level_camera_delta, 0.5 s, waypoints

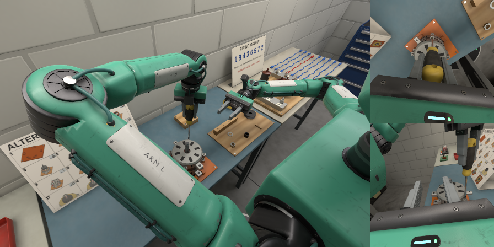R 166 462 514, -67 5 -74, -74 0 67, 42. L 22 457 507, -1 100 -2, 99 0 -17, 31. Base. Camera 700, 1 71 70, 100 -1 0

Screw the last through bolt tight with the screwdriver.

R500500500500500500500 L501500499501367501469 B500500500
